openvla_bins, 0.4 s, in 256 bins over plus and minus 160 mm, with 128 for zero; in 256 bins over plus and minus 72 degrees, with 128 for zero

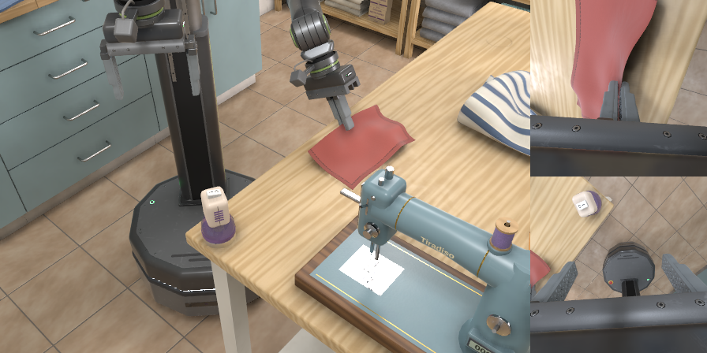R -170 -139 871, 4 74 67, -100 6 -1, 110. L 172 -112 1175, 39 86 33, -64 -1 77, 2. Camera 752, -4 -74 -67

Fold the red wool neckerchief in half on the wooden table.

129 129 128 128 128 128 255 125 135 138 126 130 126 54
